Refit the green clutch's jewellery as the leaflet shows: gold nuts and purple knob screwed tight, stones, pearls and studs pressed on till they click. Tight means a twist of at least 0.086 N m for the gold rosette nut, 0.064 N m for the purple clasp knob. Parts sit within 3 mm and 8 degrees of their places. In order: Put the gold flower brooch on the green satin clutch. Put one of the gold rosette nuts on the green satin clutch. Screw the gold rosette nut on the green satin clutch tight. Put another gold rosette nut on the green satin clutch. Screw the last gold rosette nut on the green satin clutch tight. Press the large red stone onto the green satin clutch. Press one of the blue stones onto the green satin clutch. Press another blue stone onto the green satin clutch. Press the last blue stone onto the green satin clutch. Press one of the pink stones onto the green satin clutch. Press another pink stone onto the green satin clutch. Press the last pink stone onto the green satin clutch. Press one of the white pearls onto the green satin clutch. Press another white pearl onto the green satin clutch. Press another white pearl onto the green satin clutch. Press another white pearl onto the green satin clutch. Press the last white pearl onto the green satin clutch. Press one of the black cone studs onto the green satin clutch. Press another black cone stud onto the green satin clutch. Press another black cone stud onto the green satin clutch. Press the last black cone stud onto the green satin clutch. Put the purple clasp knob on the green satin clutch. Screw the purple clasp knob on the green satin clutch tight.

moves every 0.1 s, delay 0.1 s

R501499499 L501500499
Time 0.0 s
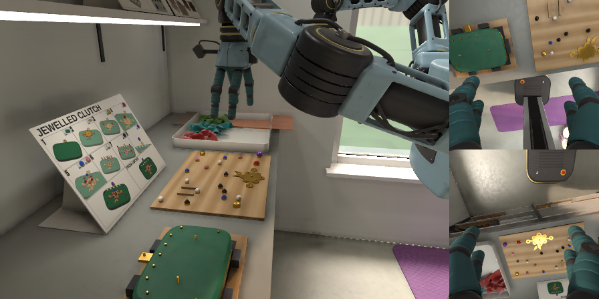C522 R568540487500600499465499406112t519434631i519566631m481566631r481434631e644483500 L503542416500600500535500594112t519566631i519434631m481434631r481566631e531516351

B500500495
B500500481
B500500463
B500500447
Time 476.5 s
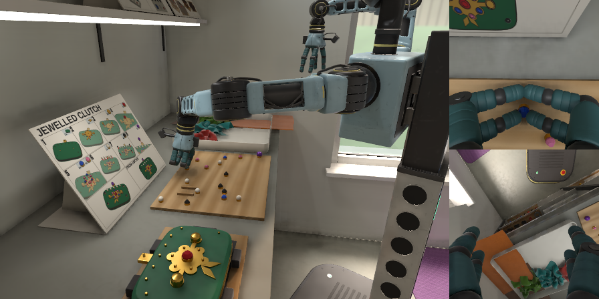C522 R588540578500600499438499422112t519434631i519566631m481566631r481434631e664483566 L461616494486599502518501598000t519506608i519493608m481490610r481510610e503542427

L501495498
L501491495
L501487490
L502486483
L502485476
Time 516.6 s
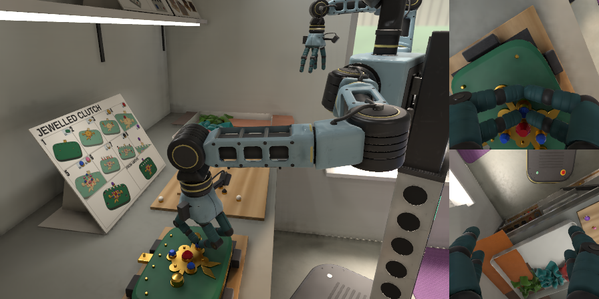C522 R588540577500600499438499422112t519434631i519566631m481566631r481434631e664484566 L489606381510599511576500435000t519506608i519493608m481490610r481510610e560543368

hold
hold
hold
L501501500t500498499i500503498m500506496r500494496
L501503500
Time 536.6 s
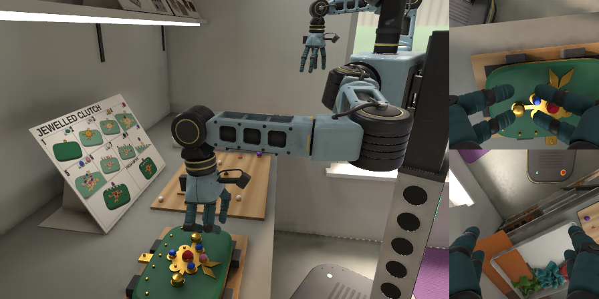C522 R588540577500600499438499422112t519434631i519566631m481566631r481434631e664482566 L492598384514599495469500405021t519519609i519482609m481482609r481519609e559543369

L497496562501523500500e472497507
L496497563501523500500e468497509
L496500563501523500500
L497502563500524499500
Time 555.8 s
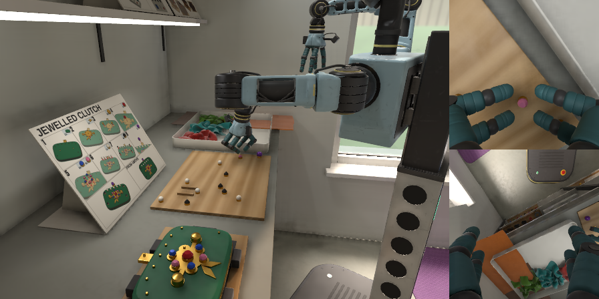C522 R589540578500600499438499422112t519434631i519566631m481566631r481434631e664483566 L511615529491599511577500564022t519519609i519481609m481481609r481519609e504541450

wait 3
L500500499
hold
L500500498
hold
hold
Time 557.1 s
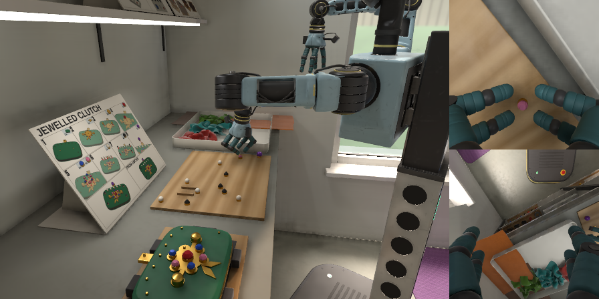C522 R589540578500600499438499422112t519434631i519566631m481566631r481434631e664483566 L511616529491599511577500564022t519519609i519481609m481481609r481519609e504541450

L499507500
L499506499
L500504499
hold
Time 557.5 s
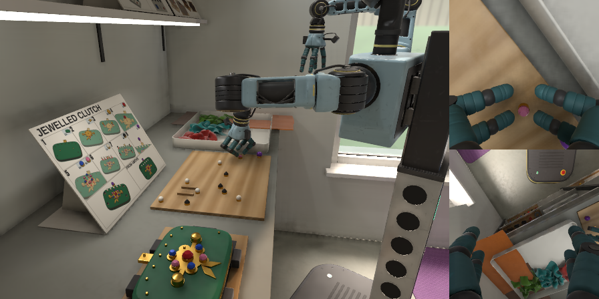C522 R588540578500600499438499422112t519434631i519566631m481566631r481434631e664483566 L510618529491599511577500564022t519519609i519481609m481481609r481519609e504542450

hold
hold
Lt500495500i500505500m500505500r500495500
L501500498
Lt500495500i500505500m500505500r500495500
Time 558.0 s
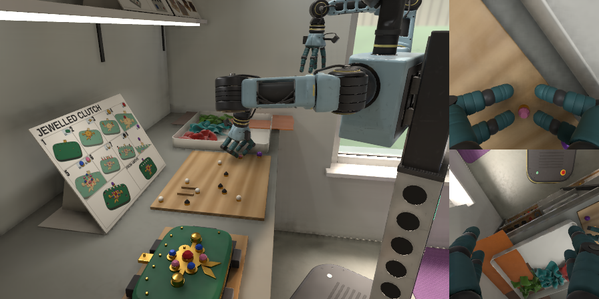C522 R589540578500600499438499422112t519434631i519566631m481566631r481434631e664483566 L510619529491599511577500564020t519518609i519482609m481482609r481518609e504543450

Lt500495500i500505500m500505500r500495500
L501499499t500495500i500505500m500505500r500495500
Lt500495500i500505500m500505500r500495500
Lt500495500i500505500m500505500r500495500
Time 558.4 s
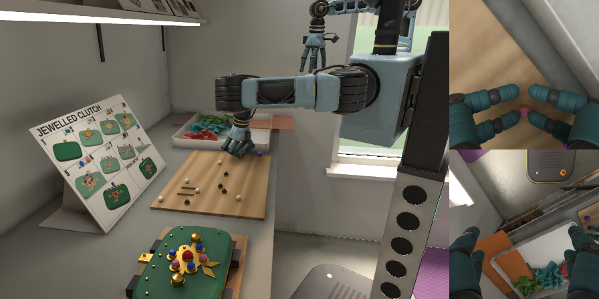C522 R589540578500600499438499422112t519434631i519566631m481566631r481434631e664483566 L510619529491599511577500564007t519511609i519488609m481488609r481512609e504543450

Lt500495500i500505500m500503500r500497500
Lt500496500i500505500m500500499r500500499
Lt500500499i500501499m500503498r500497498
Lt500499497i500503496m500505496r500495496
hold
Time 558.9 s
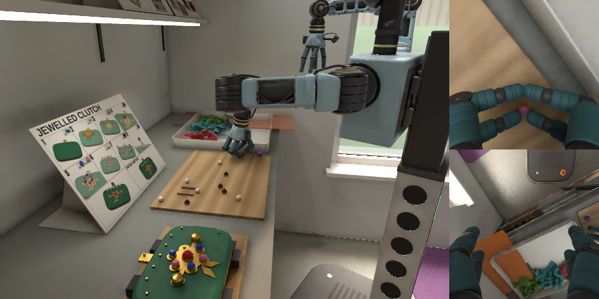C522 R588540578500600499438499422112t519434631i519566631m481566631r481434631e664483566 L510619529491599511577500564000t519506609i519493610m481489610r481510610e504543450

hold
Li500502499
Li500502499
hold
L501499499
L500497499
L500494499
L500490499
L500490499
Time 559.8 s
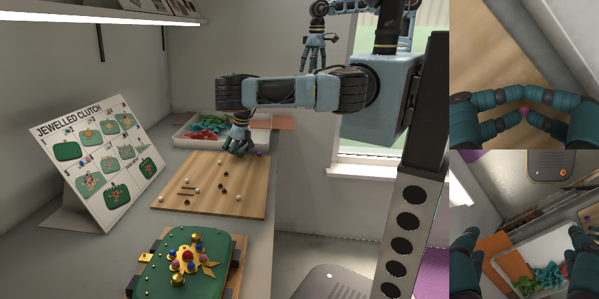C522 R588540578500600499438499422112t519434631i519566631m481566631r481434631e664483566 L510618529491599511577500564000t519506608i519493608m481489610r481510610e504542450

hold
hold
hold
hold
L500496498
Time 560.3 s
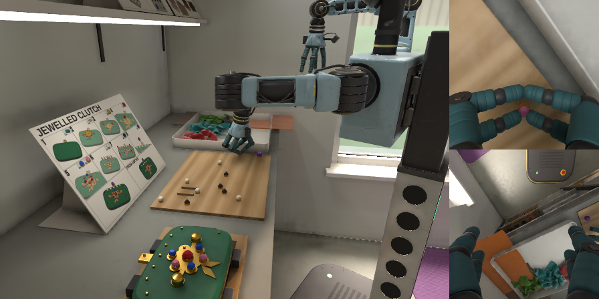C522 R588540578500600499438499422112t519434631i519566631m481566631r481434631e664483566 L510616529491599511577500564000t519506608i519493608m481489610r481510610e504541449

L499492495
L498489489
L496487482
L495487474499501500500
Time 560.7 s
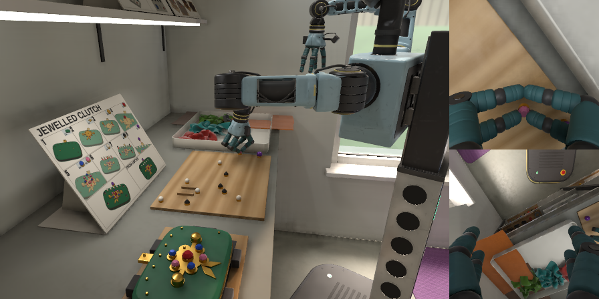C522 R589540578500600499438499422112t519434631i519566631m481566631r481434631e664483566 L510614527490599511577500564000t519506608i519493608m481489610r481510610e503541448

L493487467
L492487460499502500500
L490487455500503500500
L489488451500504500500
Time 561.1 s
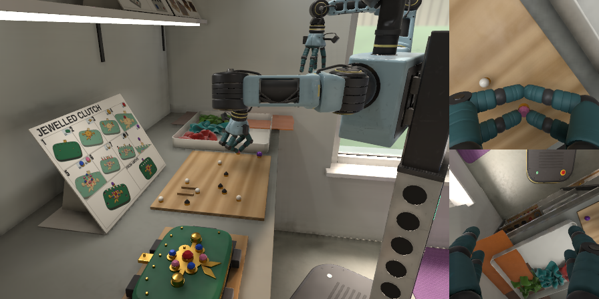C522 R588540578500600499438499422112t519434631i519566631m481566631r481434631e664484566 L507609516490599511578500563000t519506608i519493608m481489610r481510610e502538438

L489490448500504500500
L489491447499504500500e510494447
L489490447499504500500
L489489448499504500500
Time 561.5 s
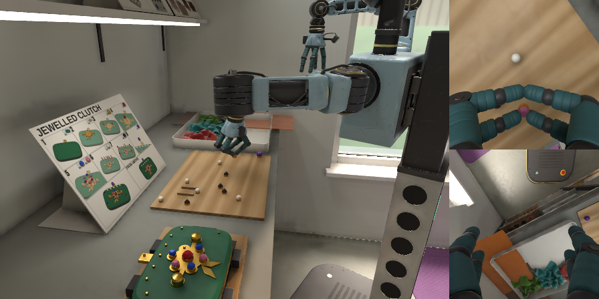C522 R588540578500600499438499422112t519434631i519566631m481566631r481434631e664483566 L504606500491599512581500559000t519506608i519493608m481489609r481510610e504537420

L489490448499504499500
L489491447499504499500
L488492446499504500500
L488492446499504500500
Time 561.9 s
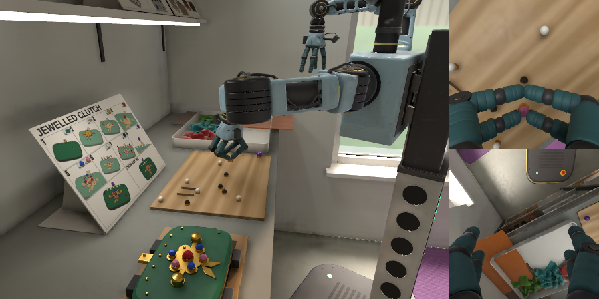C522 R588540578500600499438499422112t519434631i519566631m481566631r481434631e664482566 L500603483492599513583500555000t519506608i519493608m481489609r481510610e511536403

L488493446499504500500
L489493446499503500500
L489494446499503500500e538508463
L489494447499504500500e538508467
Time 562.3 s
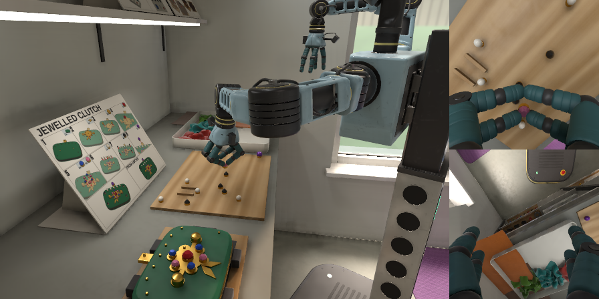C522 R588540578500600499438499422112t519434631i519566631m481566631r481434631e664482566 L496600466492599513586500552000t519506608i519493608m481489609r481510610e522537388

L489494448499504500500e537509472
L489493449499504500500e537507475
L490493449499504500500
L490494449499504500500
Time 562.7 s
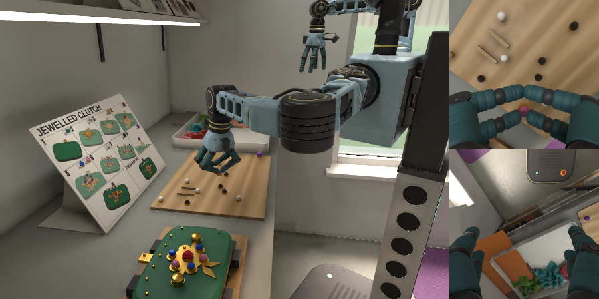C522 R588540578500600499438499422112t519434631i519566631m481566631r481434631e664483566 L492598449492599513588500548000t519506608i519493608m481490609r481510610e534540378

L490495448499504500500
L489496448500503500500
L489497448500503500500e527505490
L489497448499503500500e524506492
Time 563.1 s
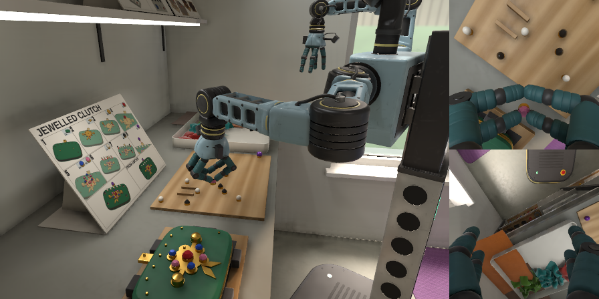C522 R588540577500600499438499422112t519434631i519566631m481566631r481434631e664483566 L488597433493599514590500544000t519506608i519493608m481490609r481510610e545541372

L489498447499504500500
L489498447499504500500
L489499446499504500500
L490499447499504500500e513502497
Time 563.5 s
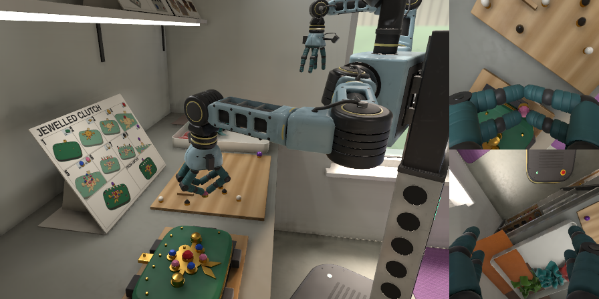C522 R588540577500600499438499422112t519434631i519566631m481566631r481434631e664483566 L484596415494599514592500540000t519506608i519493608m481490609r481510610e553543370

L490499448499504500500e510503498
L489500449499504501500e506503499
L488503450499503501500e501501500
L489506454499503501500e499500500
